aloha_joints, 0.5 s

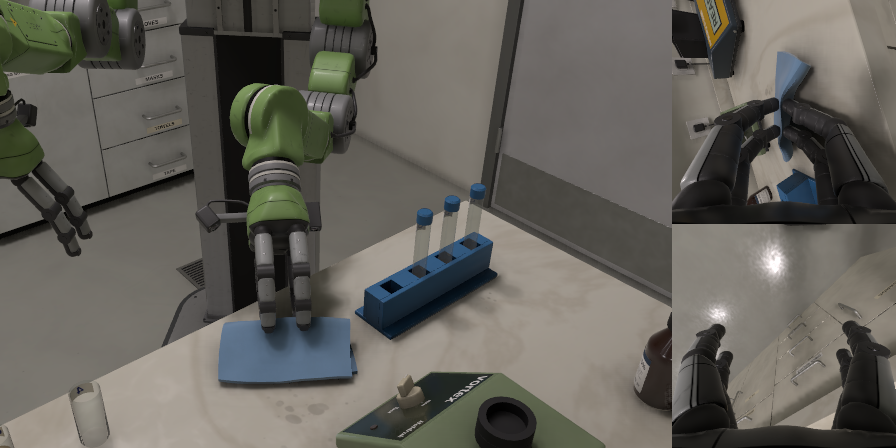R joints -4 30 74 10 120 148 34, 615 -160 957, 0 0 -100, 0 100 0, 126, tips 18 -74 147, 18 74 147, -18 74 147, -18 -74 147. L joints -8 3 50 69 5 -81 42, 724 180 942, 81 18 -56, -55 -12 -83, 1, tips 18 5 147, 18 -12 148, -18 -11 148, -18 7 147. Torso joints 613. Camera 1302 267 1437, -84 -5 -54, -8 100 2
[-0.139, 0.047, 0.866, 1.206, 0.087, -1.406, 0.726, 0.01, 0.018, 0.005, 0.147, 0.018, -0.012, 0.148, -0.018, -0.011, 0.148, -0.018, 0.007, 0.147, -0.071, 0.515, 1.283, 0.168, 2.094, 2.579, 0.594, 1.00, 0.018, -0.074, 0.147, 0.018, 0.074, 0.147, -0.018, 0.074, 0.147, -0.018, -0.074, 0.147, 0.613]

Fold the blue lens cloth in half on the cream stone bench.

[-0.139, 0.050, 0.866, 1.204, 0.087, -1.406, 0.726, 0.00, 0.018, -0.001, 0.143, 0.018, 0.003, 0.140, -0.018, 0.003, 0.140, -0.018, -0.005, 0.140, -0.071, 0.515, 1.283, 0.168, 2.094, 2.580, 0.594, 1.00, 0.018, -0.074, 0.147, 0.018, 0.074, 0.147, -0.018, 0.074, 0.147, -0.018, -0.074, 0.147, 0.613]
